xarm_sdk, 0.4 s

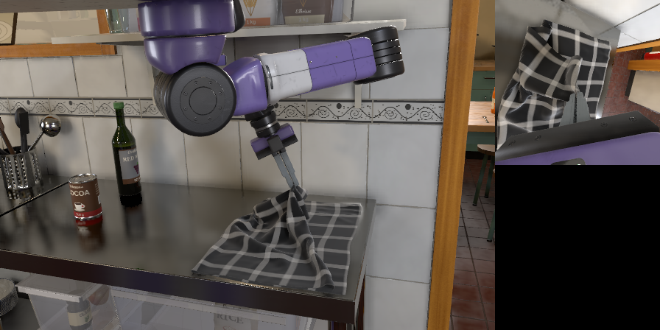R 646 246 1006, 32 -22 -92, 87 -32 38, 2. Camera 56 -740 1416, 41 86 -30, 90 -44 -5
arm.set_servo_cartesian([645.6, 246.1, 1005.8, 157.8, 4.8, 67.7])
arm.set_gripper_position(18)

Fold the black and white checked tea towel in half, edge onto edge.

arm.set_servo_cartesian([642.6, 248.2, 1004.5, 159.0, 4.6, 68.8])
arm.set_gripper_position(37)
